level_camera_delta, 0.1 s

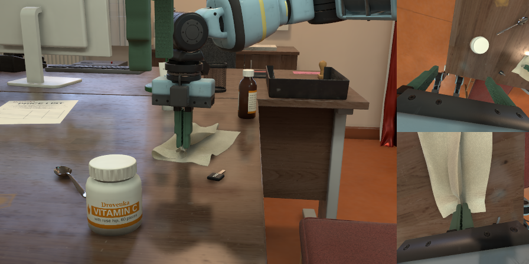R -27 249 840, -1 100 0, 98 1 -19, 2. L -47 46 491, 0 100 0, 11 0 99, 110. Camera 283, 0 26 96, 100 -1 0

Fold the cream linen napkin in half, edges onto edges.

R495493502500502500498 L500500500
